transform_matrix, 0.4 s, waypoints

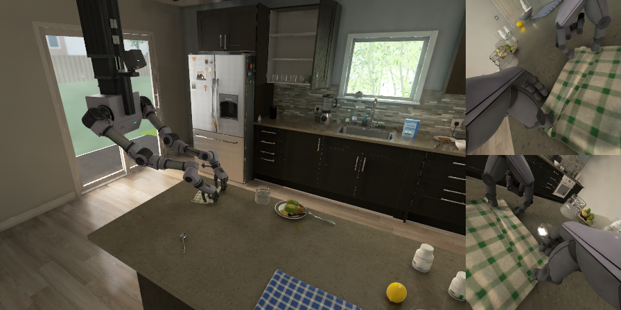R 676 -87 16, -1 6 -100, 88 48 2, 38, tips 15 20 124, 23 72 126, 5 73 125, -11 40 66, -27 38 60. L 680 73 15, -3 -5 -100, -87 49 0, 40, tips 15 -19 125, 23 -74 125, 5 -74 125, -11 -41 66, -27 -38 59. Base. Camera 1220 -1319 852, -28 88 -37, 95 31 0
right matrix: -0.482 0.876 -0.009 0.676 0.875 0.481 0.061 -0.087 0.057 0.022 -0.998 0.016; gripper: 0.038; thumb: 0.015 0.020 0.124; index: 0.023 0.072 0.126; middle: 0.005 0.073 0.125; ring: -0.011 0.040 0.066; little: -0.027 0.038 0.060
left matrix: -0.486 -0.873 -0.031 0.680 -0.872 0.487 -0.047 0.073 0.056 0.005 -0.998 0.015; gripper: 0.040; thumb: 0.015 -0.019 0.125; index: 0.023 -0.074 0.125; middle: 0.005 -0.074 0.125; ring: -0.011 -0.041 0.066; little: -0.027 -0.038 0.059
base: 0.000 0.000 0.000

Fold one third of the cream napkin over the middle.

right matrix: -0.482 0.876 -0.007 0.676 0.874 0.481 0.062 -0.086 0.057 0.023 -0.998 0.029; gripper: 0.037; thumb: 0.015 0.021 0.124; index: 0.022 0.073 0.126; ring: -0.011 0.039 0.066
left matrix: -0.486 -0.873 -0.032 0.679 -0.872 0.487 -0.046 0.073 0.056 0.005 -0.998 0.028; index: 0.023 -0.075 0.125; middle: 0.005 -0.074 0.126; ring: -0.011 -0.041 0.065
